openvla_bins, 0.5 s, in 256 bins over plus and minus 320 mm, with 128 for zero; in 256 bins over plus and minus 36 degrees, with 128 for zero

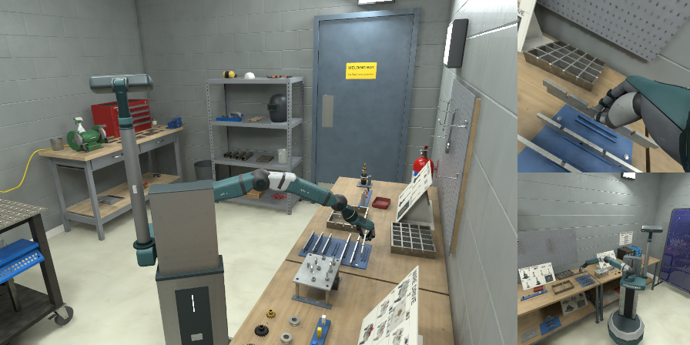R 492 297 1595, 16 79 59, 92 10 -38, 1, tips 15 39 124, 22 55 125, 5 55 125. Base. Camera 900, -3 -95 -32

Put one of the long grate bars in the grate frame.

117 110 168 117 90 117 1 128 128 128 128 128 128 128 128 128 128 128 128
